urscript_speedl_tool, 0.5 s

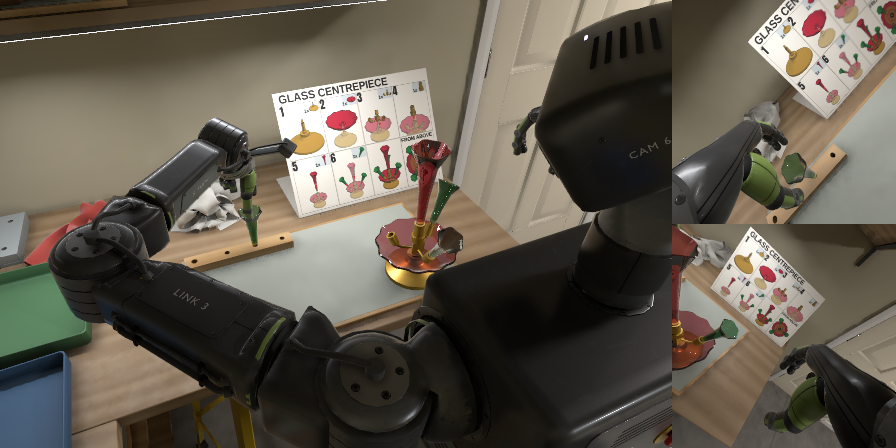R 387 453 753, 0 100 0, -46 0 89, 66, tips 15 6 125, 24 87 126, 7 87 125, -10 40 66, -21 39 59. L -179 550 739, 0 100 0, 13 0 -99, 66, tips 15 -6 125, 23 -88 125, 7 -87 125, -10 -40 66, -22 -39 60. Base. Camera 700, 0 63 77, 100 0 0

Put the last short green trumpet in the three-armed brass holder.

speedl(in_tool([0.000, 0.000, 0.000, 0.00, 0.00, 0.00]), a=5) # right
rq_move(82) # right
set_thumb([0.000, 0.000, 0.000]) # right
set_index([0.000, 0.000, 0.000]) # right
set_middle([0.000, 0.000, 0.000]) # right
set_ring([0.000, 0.000, 0.000]) # right
set_little([0.000, 0.000, 0.000]) # right
speedl(in_tool([0.000, 0.002, 0.072, 0.00, 0.00, 0.00]), a=5) # left
rq_move(151) # left
set_thumb([0.000, -0.027, 0.000]) # left
set_index([-0.001, 0.033, 0.001]) # left
set_middle([0.000, 0.032, 0.000]) # left
set_ring([0.000, 0.000, 0.000]) # left
set_little([0.000, 0.000, 0.000]) # left
set_base([0.000, 0.000, 0.000])
